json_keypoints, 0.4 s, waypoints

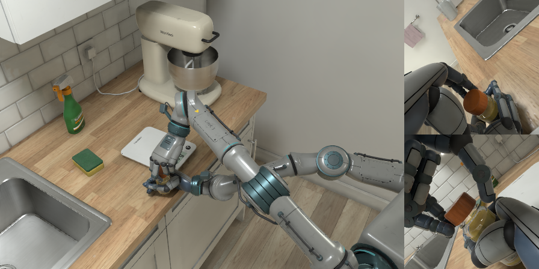R 673 344 46, 22 97 -9, 97 -21 10, 0, tips 19 49 114, 22 56 121, 5 42 116, -11 48 117, -28 63 108. L 650 298 98, 0 0 -100, 20 -98 0, 44, tips 10 -16 122, 26 -76 124, 6 -73 123, -8 -29 65, -17 -30 58. Camera -21 738 945, 56 -50 -66, -66 -75 0
{"right": {"points": [647.5, 227.5, 57.0, 663.7, 346.2, 45.1, 683.2, 342.0, 47.1], "thumb": [19.2, 48.8, 114.2], "index": [22.0, 56.4, 121.4], "middle": [4.6, 42.1, 116.1], "ring": [-11.5, 48.2, 117.1], "little": [-28.0, 62.5, 108.0]}, "left": {"points": [649.8, 298.3, 218.4, 656.2, 267.0, 98.4, 643.0, 329.8, 98.5], "thumb": [10.3, -15.7, 121.5], "index": [25.5, -76.5, 123.6], "middle": [5.8, -73.4, 123.4], "ring": [-7.5, -29.3, 65.3], "little": [-17.3, -30.4, 57.7]}}

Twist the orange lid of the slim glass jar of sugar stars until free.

{"right": {"points": [649.5, 226.3, 51.5, 663.7, 345.4, 40.4, 683.2, 341.5, 41.9], "thumb": [22.4, 75.3, 95.6], "index": [19.4, 34.7, 111.7], "middle": [4.7, 42.0, 116.0], "ring": [-11.4, 47.7, 117.0], "little": [-24.0, 55.0, 107.1]}, "left": {"points": [656.6, 300.4, 217.9, 644.2, 261.4, 98.2, 667.9, 338.1, 97.6], "thumb": [14.3, -9.7, 121.5], "index": [23.5, -85.0, 122.7], "middle": [5.8, -84.8, 123.0], "ring": [-8.2, -31.0, 76.9], "little": [-17.8, -32.2, 66.3]}}
